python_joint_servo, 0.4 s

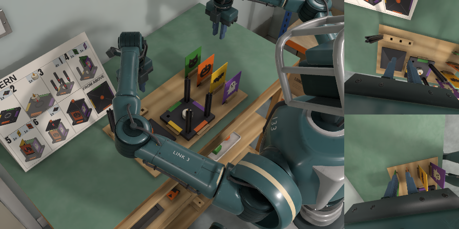R joints 100 41 -91 74 -84 98 -57, 554 -276 191, 0 0 -100, -100 1 0, 22. L joints 99 21 -91 67 -83 95 -135, 567 124 180, 1 -1 -100, -1 -100 1, 30. Torso joints 355. Base. Camera -59 594 1050, 43 -44 -79, -72 -70 -1
right.servo_j([1.751, 0.723, -1.580, 1.283, -1.473, 1.710, -0.997])
right.gripper.move(0.022)
left.servo_j([1.735, 0.374, -1.596, 1.161, -1.445, 1.654, -2.360])
left.gripper.move(0.030)
torso.move(0.355)
base.move(0.000, 0.000, 0.000)

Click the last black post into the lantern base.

left.servo_j([1.722, 0.476, -1.602, 1.038, -1.474, 1.664, -2.586])
